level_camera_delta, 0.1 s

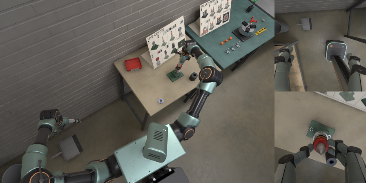R 381 1084 732, 0 100 0, 51 0 86, 31, tips 0 -24 145, 12 24 146, -12 25 146. L -395 1018 215, 0 100 0, 89 0 45, 126, tips 0 75 145, 12 -74 147, -12 -74 147. Base. Camera 1248, 3 91 41, 100 -4 0

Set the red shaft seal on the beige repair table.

R500498500500500500484t500509497i500493498m500493498 L500500500500500500500 B500500500
